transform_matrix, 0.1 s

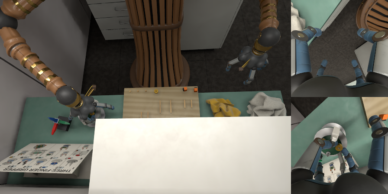R 595 -358 134, 0 1 -100, 97 23 1, 23, tips 0 -21 178, 117 0 176, 2 21 179, -125 0 174. L 340 499 109, 0 0 -100, -1 -100 0, 150, tips 0 85 179, 85 0 179, 0 -84 179, -84 0 179. Base. Camera 861 50 1125, -33 -10 -94, -1 99 -10
right matrix: -0.233 0.973 0.004 0.595 0.973 0.233 0.009 -0.358 0.007 0.006 -1.000 0.134; gripper: 0.023; thumb: 0.000 -0.021 0.178; index: 0.117 0.000 0.176; middle: 0.002 0.021 0.179; ring: -0.125 0.000 0.174
left matrix: 1.000 -0.007 0.001 0.340 -0.007 -1.000 -0.001 0.499 0.001 0.001 -1.000 0.109; gripper: 0.150; thumb: 0.000 0.085 0.179; index: 0.085 0.000 0.179; middle: 0.000 -0.084 0.179; ring: -0.084 0.000 0.179
base: 0.000 0.000 0.000

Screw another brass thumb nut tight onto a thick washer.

right matrix: -0.601 0.799 0.002 0.595 0.799 0.601 0.001 -0.359 0.000 0.003 -1.000 0.133; gripper: 0.027; thumb: 0.000 -0.024 0.178; index: 0.118 0.000 0.176; middle: 0.001 0.023 0.178
left matrix: 1.000 -0.007 0.001 0.340 -0.007 -1.000 0.000 0.499 0.001 0.000 -1.000 0.109; index: 0.084 0.000 0.179; middle: 0.000 -0.085 0.179; ring: -0.085 0.000 0.179
